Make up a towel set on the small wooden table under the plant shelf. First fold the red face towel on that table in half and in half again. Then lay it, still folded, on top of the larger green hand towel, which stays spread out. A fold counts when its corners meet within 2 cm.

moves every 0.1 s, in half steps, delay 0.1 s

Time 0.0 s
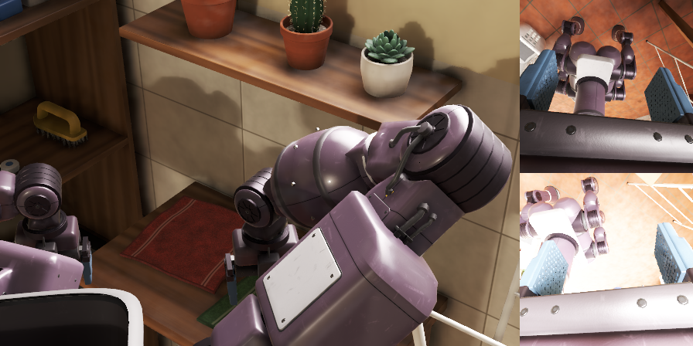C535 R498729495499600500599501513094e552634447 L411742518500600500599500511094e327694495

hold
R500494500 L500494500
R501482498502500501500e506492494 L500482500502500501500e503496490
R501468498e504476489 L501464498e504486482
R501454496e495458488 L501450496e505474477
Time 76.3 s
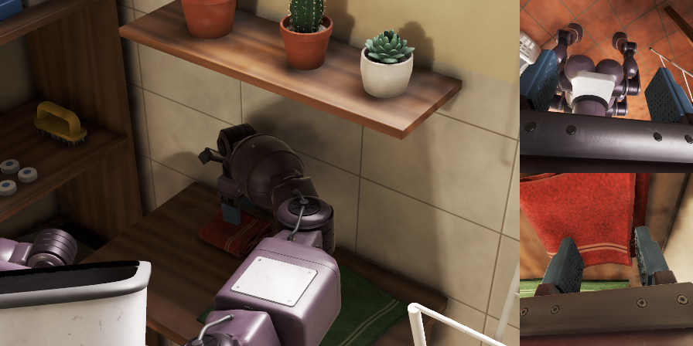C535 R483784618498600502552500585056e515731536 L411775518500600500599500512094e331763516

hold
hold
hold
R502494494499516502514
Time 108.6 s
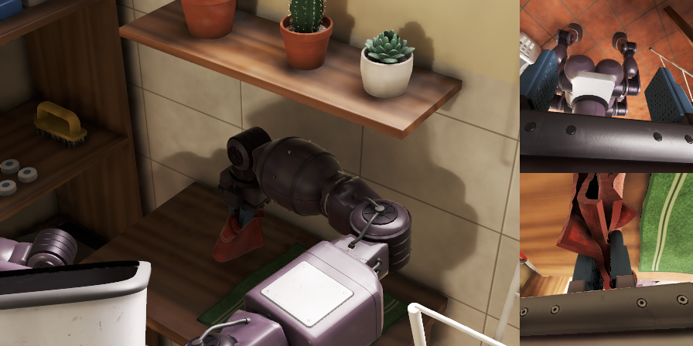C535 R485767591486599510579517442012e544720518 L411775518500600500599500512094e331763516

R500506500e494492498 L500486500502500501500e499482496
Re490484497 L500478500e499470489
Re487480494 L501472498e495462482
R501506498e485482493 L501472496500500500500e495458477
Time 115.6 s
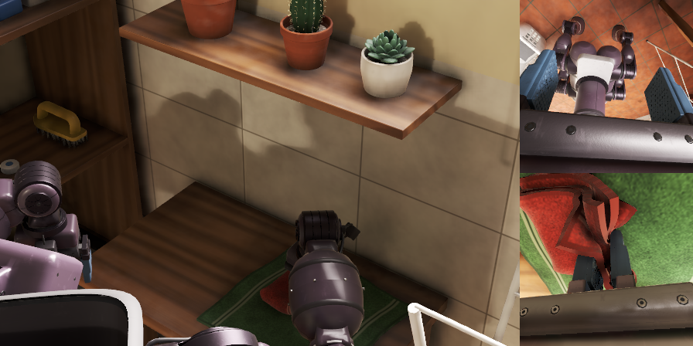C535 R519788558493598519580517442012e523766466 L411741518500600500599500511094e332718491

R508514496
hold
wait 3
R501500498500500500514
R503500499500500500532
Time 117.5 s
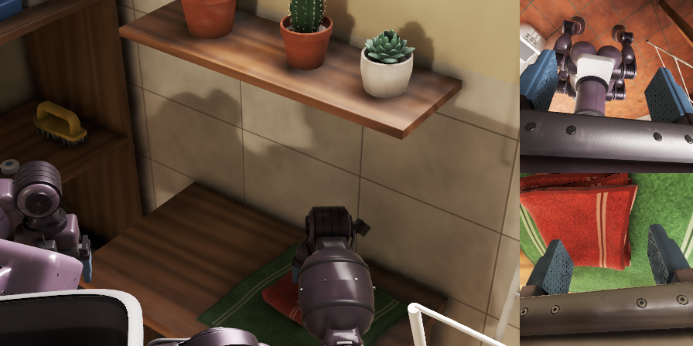C535 R523780556493598520580517442080e526765465 L411741518500600500599500511094e332718491

R441432521
R429448525e481478544
R426464527e498470539
R436472523e510466533
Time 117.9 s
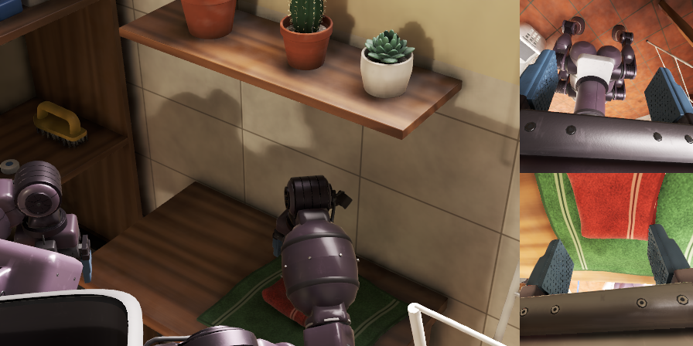C535 R512766559493598520580517442080e523761473 L411741518500600500599500511094e332718491

R450480518e515470526
R465486512500500500500e515474519
R481494507e510486509
hold
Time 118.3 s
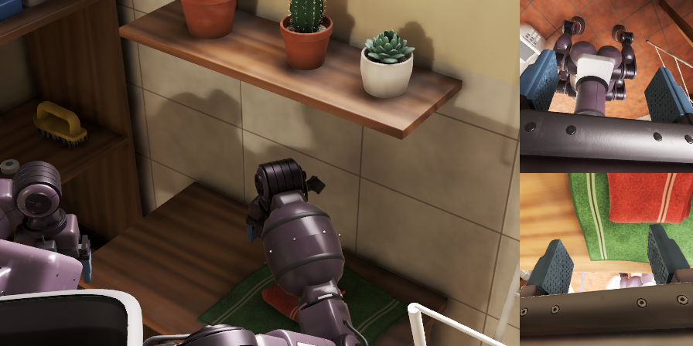C535 R501762563494598519580517442080e525755479 L411741518500600500599500511094e332718491

hold
hold
hold
hold
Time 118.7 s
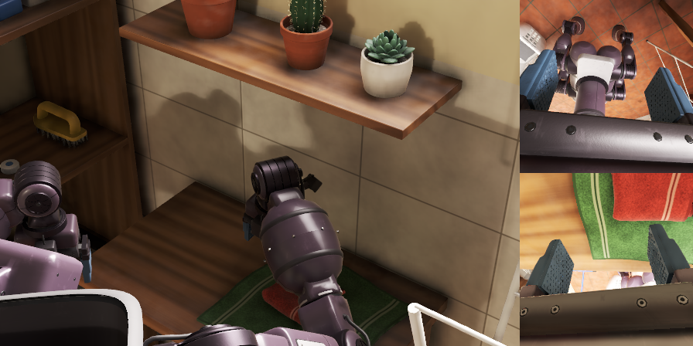C535 R500761563494598520580517442080e526754479 L411741518500600500599500511094e332718491

hold
hold
hold
hold
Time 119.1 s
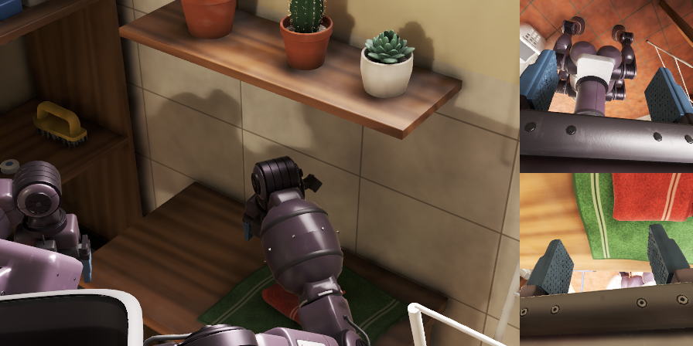C535 R500761563494598520580517442080e526754479 L411741518500600500599500511094e332718491

done
